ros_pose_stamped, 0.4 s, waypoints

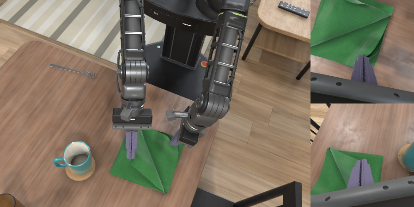R 772 101 85, 52 21 -83, 43 -90 4, 2. L 663 209 54, 7 -23 -97, -99 -17 -3, 2. Camera 1056 246 904, -50 -15 -85, -39 92 7
right_pose: {position: {x: 0.7722, y: 0.1014, z: 0.0853}, orientation: {x: -0.931, y: -0.215, z: -0.292, w: 0.046}}
right_gripper: {position: 0.0017}
left_pose: {position: {x: 0.6628, y: 0.2089, z: 0.0543}, orientation: {x: 0.758, y: -0.641, z: 0.102, w: 0.067}}
left_gripper: {position: 0.0018}

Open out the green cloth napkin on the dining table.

right_pose: {position: {x: 0.7768, y: 0.0987, z: 0.0860}, orientation: {x: -0.892, y: -0.332, z: -0.308, w: 0.002}}
right_gripper: {position: 0.0000}
left_pose: {position: {x: 0.7060, y: 0.1965, z: 0.0488}, orientation: {x: 0.797, y: -0.566, z: 0.193, w: 0.083}}
left_gripper: {position: 0.0000}
